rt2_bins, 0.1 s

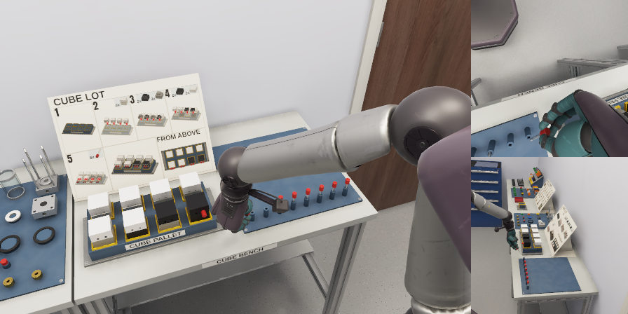R 480 174 903, 57 -49 -67, -31 62 -72, 2, tips 15 38 124, 24 56 125, 6 53 125, -10 43 56, -22 42 51. Base. Camera -90 369 1602, 72 -22 -65, -31 -95 -2

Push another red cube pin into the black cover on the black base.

0 125 136 125 119 116 142 255 128 128 128 128 128 128 128 128 128 128 128 128 128 128 128 128 128 128
